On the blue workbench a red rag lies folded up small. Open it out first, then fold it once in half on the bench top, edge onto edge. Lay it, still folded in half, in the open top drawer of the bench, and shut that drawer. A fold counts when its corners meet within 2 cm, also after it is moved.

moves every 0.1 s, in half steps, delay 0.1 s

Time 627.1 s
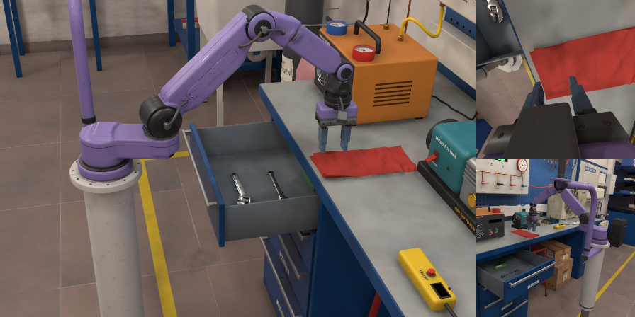C532 R565714604501600500598499518048e512621581

hold
hold
R493520501500498500497e502508496
R486540498500496497496
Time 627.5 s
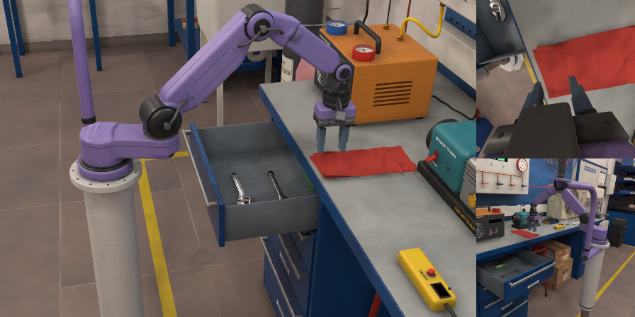C532 R564715604500600500598500518048e512621581

R485552497501496494500
R484552500501496494500
R489538499
R496520498
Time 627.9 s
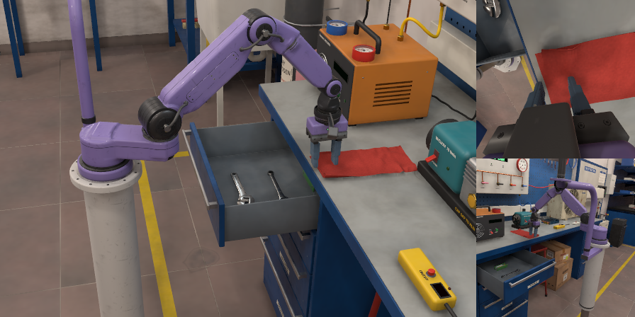C532 R561727603503600501598497521044e514624582

R500506500
R500502500
hold
hold
R500502500500500500460
R500502500500500500460
R500502500500500500460
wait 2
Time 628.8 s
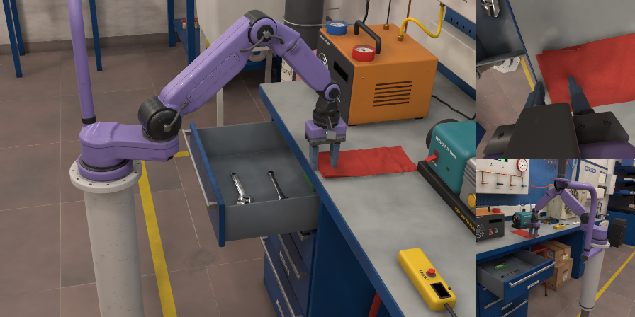C532 R561727603504600501598496521044e514624582

R499502498500500503490
R499504498500500503495
R500504500500500500500
hold
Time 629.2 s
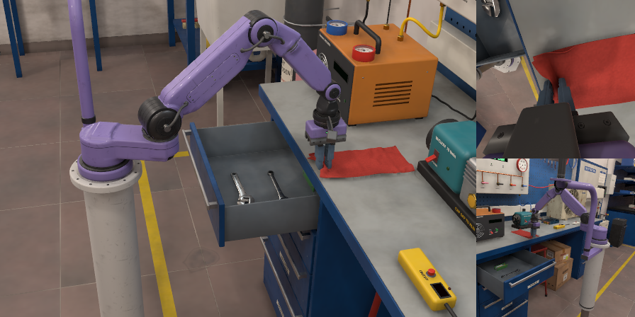C532 R561727603503600501598497521014e514624582

hold
hold
hold
R500498500
R500488500500500503500
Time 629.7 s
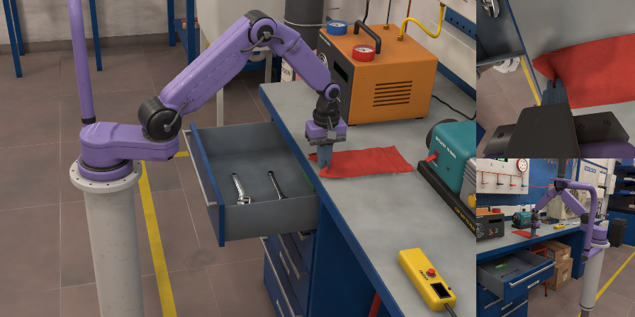C532 R561727603504600501598496521003e514624582

R503474500498500504500
R508460501498500504500
R510456502500500503500
R507460502500500503500
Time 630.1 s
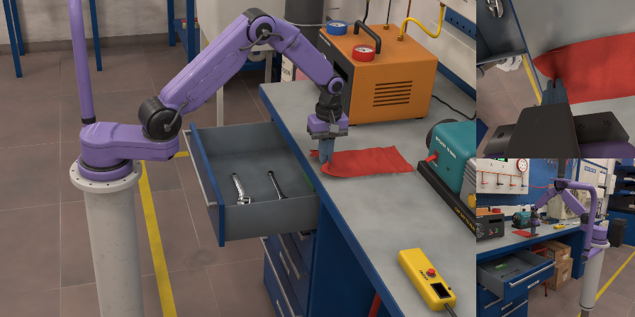C532 R562722603501600500598499521003e513623581

R504468502
R504478502
R503488500
hold
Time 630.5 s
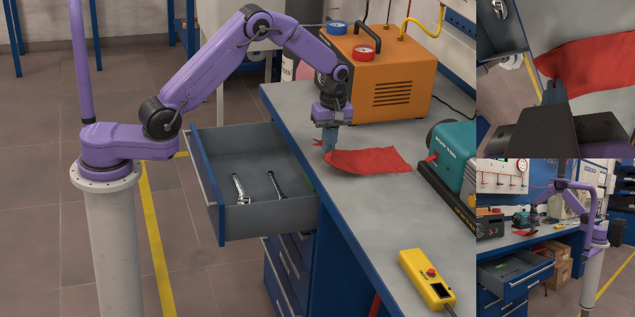C532 R563714604500600500598500521003e511620581

R500498500
hold
hold
hold
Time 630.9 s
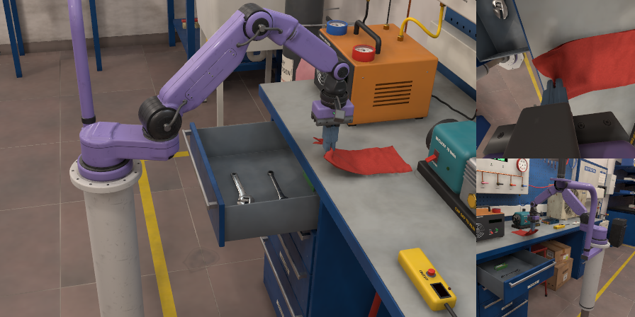C532 R563714604500600500598500521003e511620580

R498480501500502500500
R497456505500506500500
R493430508500510500500
R491412508500512500500
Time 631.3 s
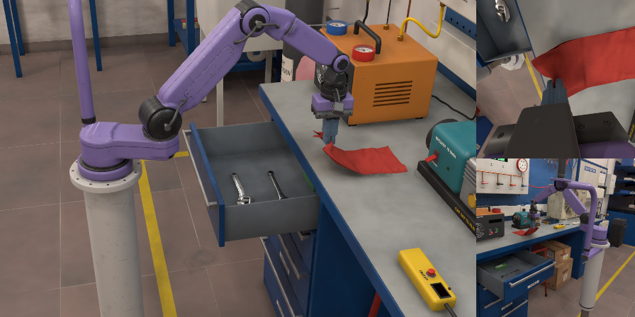C532 R562707605500600500598500518003e509618580

R491404508501514502500
R488406510500518503500
R483408514498528501500
R478410518500536500500
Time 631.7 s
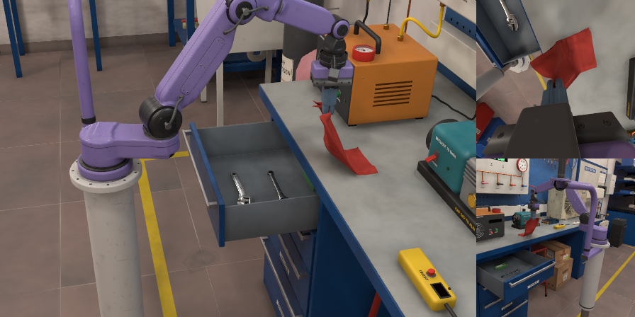C532 R560686607500600500600500505003e502611579

R472414520500546500500
R465424523500552500500
R455448531500556500500
R446472535500560500500
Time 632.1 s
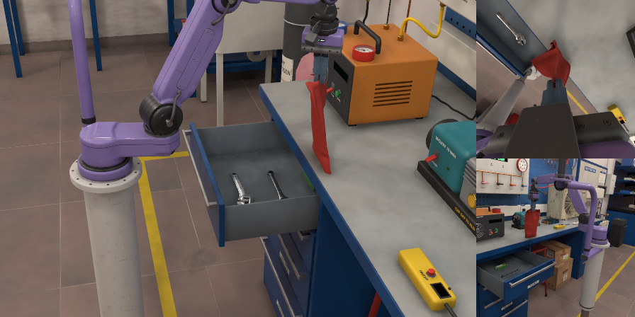C532 R553668612501600500595500470003e494605580

R436494538500562503500
R431508542501562502500
R428512545500562500500
R429514542500560500500
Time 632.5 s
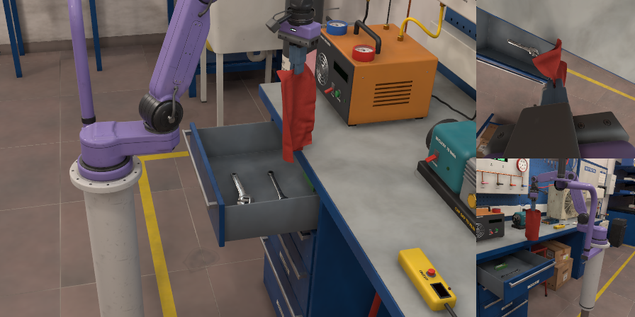C532 R538667621500600500571500430003e485600582

R441528535500554500500
R453544525501546502500
R470566514501536502500
R484584505500526500500
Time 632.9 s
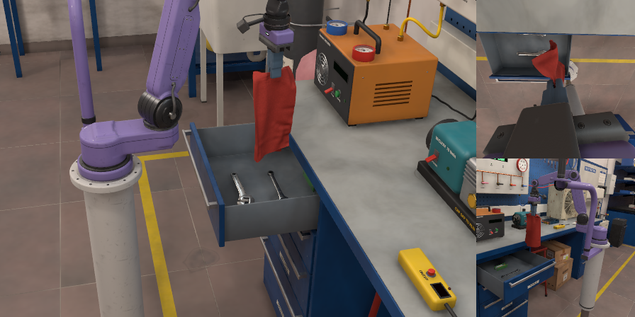C532 R526675627500600500540500408003e477598585

R490594500500520500500
R493596498500516500500
R496594498500512500500
R496592498500508500500
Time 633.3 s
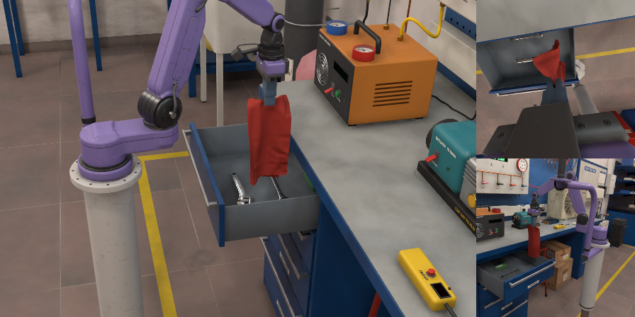C532 R524696627500600500526500403003e481601590

R497584500
R500574500
R500556500
R500536500
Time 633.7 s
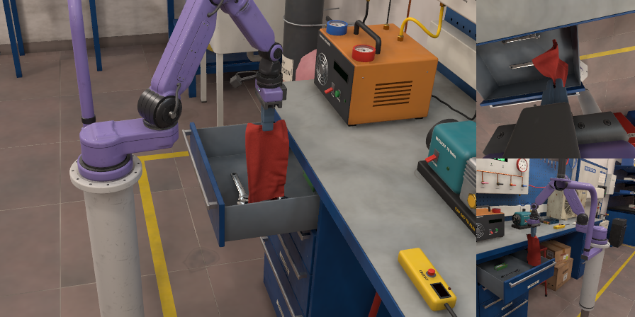C532 R524714627500600500523500403003e489606597

R500518500
hold
hold
hold
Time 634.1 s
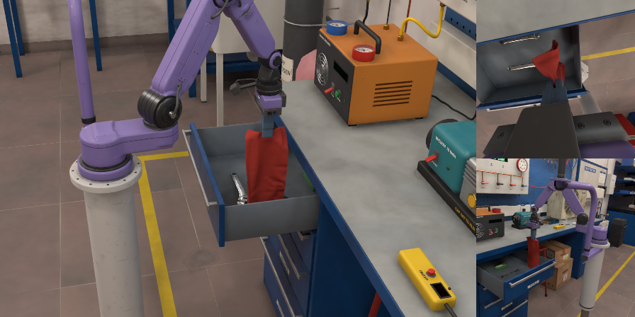C532 R524718627500600500524500403003e491608599

hold
hold
hold
hold
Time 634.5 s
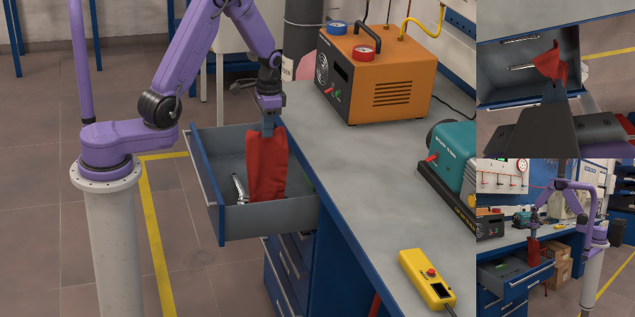C532 R524717627500600500524500403003e491608599

hold
hold
hold
hold
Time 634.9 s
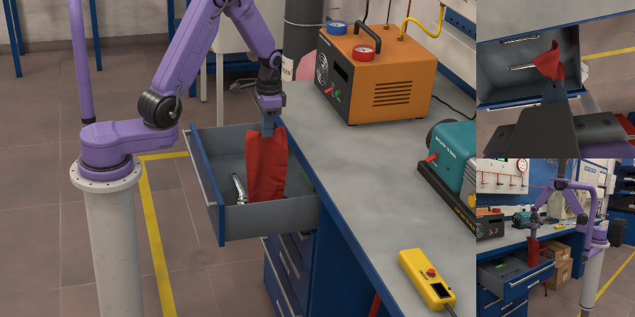C532 R524717627500600500524500403003e491608599

hold
hold
hold
hold
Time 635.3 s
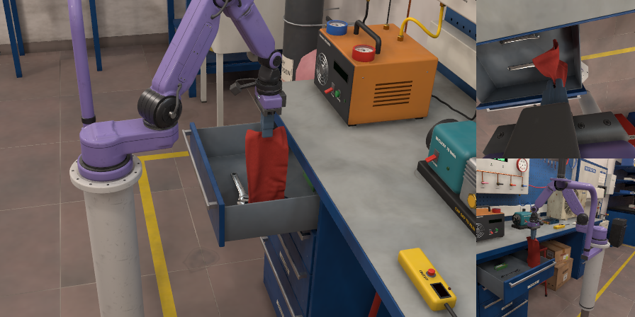C532 R524717627500600500524500403003e491608599

hold
hold
hold
R499516508
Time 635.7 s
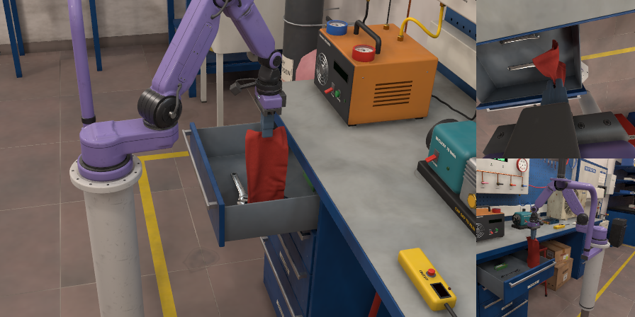C532 R524717627500600500524500403003e491608599

R497534518
R494550531
R490562542
R487562551
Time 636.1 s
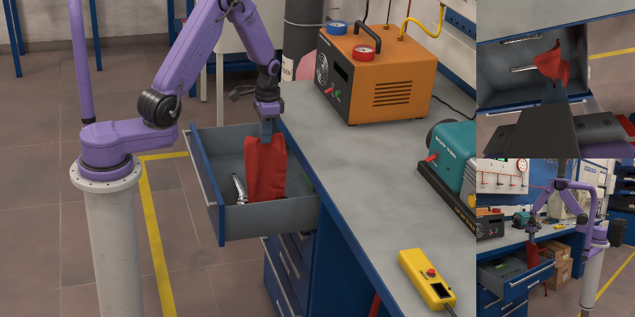C532 R523726633500600500524500403003e494613604

R487558557
R485556561
R486556562
R486554562
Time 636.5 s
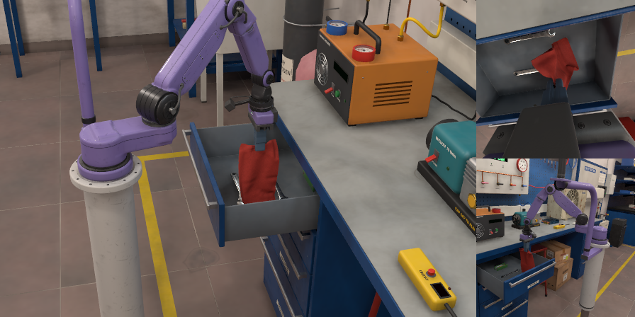C532 R519740645500600499524500403003e496623618

R485554561
R485554561
R486554562
R486554562
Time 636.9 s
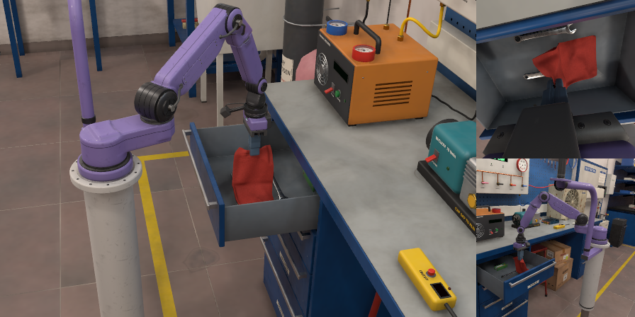C532 R516752659500600499524500403003e496636630

R485554561
R485554561
R485554561
R486552560
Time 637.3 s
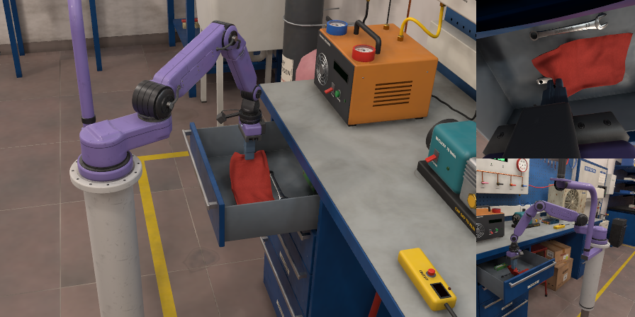C532 R513764673500600499524500403003e493650639

R487552557
R489548547
R492542537
R493534529
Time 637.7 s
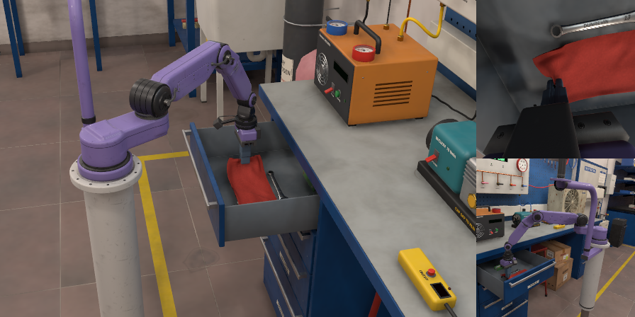C532 R510776685500600499524500403003e489666646

R496528521
R498520514
R498514510
hold
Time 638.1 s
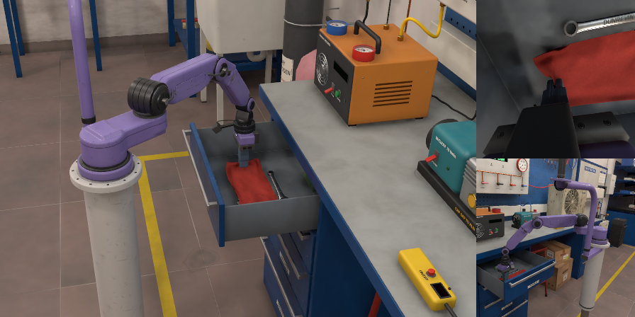C532 R509781689500600500524500403003e486676647

hold
hold
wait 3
R500508503
R499514506500502500523
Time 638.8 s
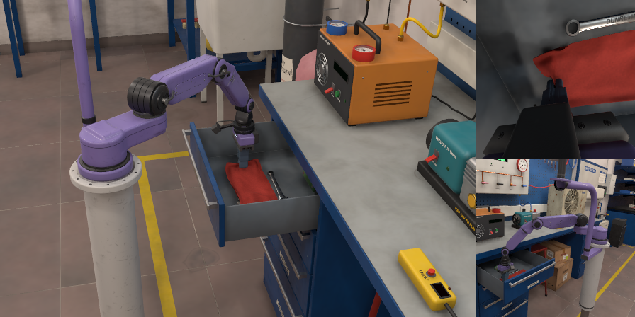C532 R509782689500600500524500403003e486678647

hold
R498502501
hold
hold
hold
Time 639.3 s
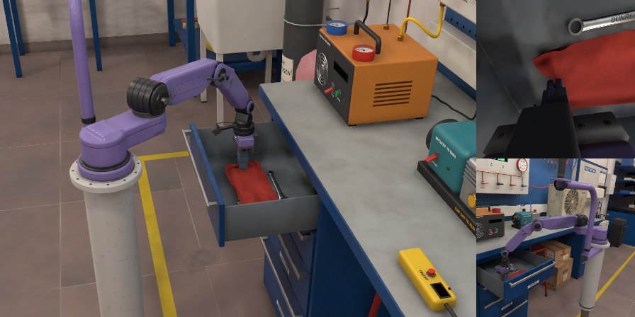C532 R509784690500600500523500403003e485680647

hold
hold
hold
hold
R502480499
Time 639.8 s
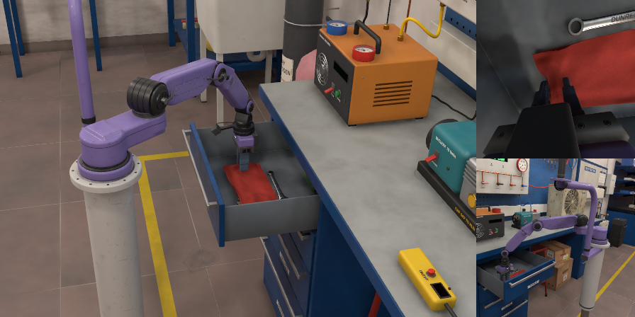C532 R509783690500600500523500403026e485680647

R502456496
R501434492
R497418484500500500491
R493412475e505400481
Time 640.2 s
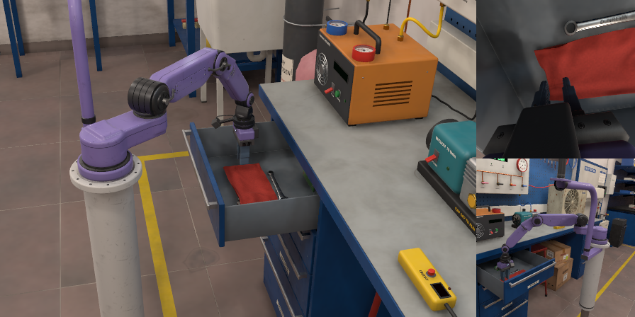C532 R509775689500600500523500403026e486669647

R488414466500500500483
R486416460
R485418458
R487428462
